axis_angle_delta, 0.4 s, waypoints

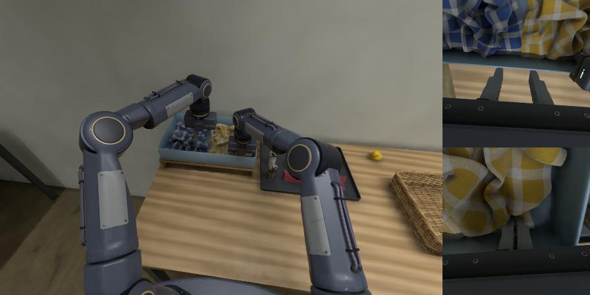R 625 7 78, 0 0 -100, 0 -100 0, 3. L 612 165 194, 0 0 -100, 1 -100 0, 40. Base. Head 8 45. Camera 55 12 725, 70 10 -71, 14 -99 0

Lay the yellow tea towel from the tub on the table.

right position: 0.5 -2.7 8.4; rotation: 0.59 0.78 -0.22 0.1; gripper: 0.5
left position: 0.0 0.0 0.0; rotation: 0.69 -0.73 -0.03 0.1
base: 0.0 0.0 0.0
